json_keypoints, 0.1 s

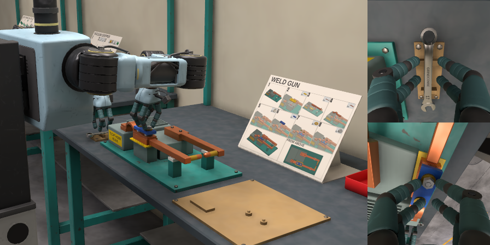R 426 95 130, -4 17 -99, -97 -22 0, 21, tips 19 -19 131, 19 18 131, -19 13 129, -19 -13 129. L 449 427 40, 0 0 -100, 11 99 0, 27, tips 19 22 131, 19 -22 131, -19 -22 131, -19 22 131. Base. Camera -527 -1288 611, 61 75 -27, 78 -63 1
{"right": {"points": [431.1, 75.2, 248.1, 446.3, 99.8, 129.8, 406.5, 90.7, 129.9], "thumb": [18.9, -18.9, 131.0], "index": [18.6, 18.1, 130.9], "middle": [-18.6, 12.7, 129.0], "ring": [-18.6, -13.2, 129.4]}, "left": {"points": [449.0, 426.8, 160.1, 451.2, 450.0, 40.0, 446.0, 403.1, 40.2], "thumb": [18.8, 21.5, 131.0], "index": [18.6, -21.8, 130.9], "middle": [-18.6, -21.7, 131.0], "ring": [-18.6, 21.6, 130.8]}, "base": [0.0, 0.0, 0.000]}

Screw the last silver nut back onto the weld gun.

{"right": {"points": [433.0, 77.4, 247.9, 429.0, 105.8, 129.6, 404.1, 74.0, 129.7], "thumb": [18.9, -18.2, 131.0], "index": [18.6, 18.0, 130.7], "middle": [-18.6, 17.6, 130.7], "ring": [-18.6, -17.8, 131.1]}, "left": {"points": [448.9, 426.7, 160.2, 451.2, 450.1, 40.1, 446.0, 402.9, 40.2], "thumb": [18.8, 21.8, 131.1], "index": [18.6, -22.5, 131.4], "middle": [-18.6, -22.3, 131.4], "ring": [-18.6, 22.2, 131.6]}, "base": [0.1, -0.2, 0.000]}
